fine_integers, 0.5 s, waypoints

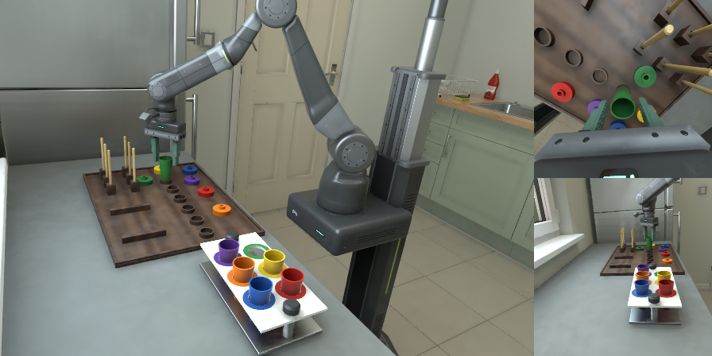R 505 -305 84, 0 0 -100, 67 -74 0, 56. Base. Camera 836 800 523, -49 -78 -39, -86 50 9
50540,-30488,8371,-29319,-11215,41,5567,0,0,0

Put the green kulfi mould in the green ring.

50574,-30448,8348,-29339,-11223,53,1965,6,-12,2
